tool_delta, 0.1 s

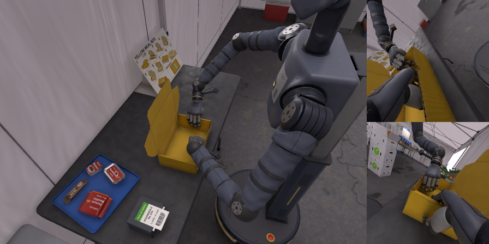R 61 962 864, 8 93 -37, -31 -32 -89, 13, tips 15 35 122, 21 63 125, 4 64 124, -12 65 120, -28 66 109. L 39 980 695, -18 98 11, -31 5 -95, 15, tips 15 -32 125, 21 -62 125, 4 -63 126, -13 -63 121, -28 -65 109. Base. Camera 1759, -2 73 68, 100 3 0

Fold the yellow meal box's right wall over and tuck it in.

R499501499501499501487t502510497i500495499m500502501r500500501l500498500 L502503510500500500507t499508501i500500500m500500500r500500500l500500500 B500500500
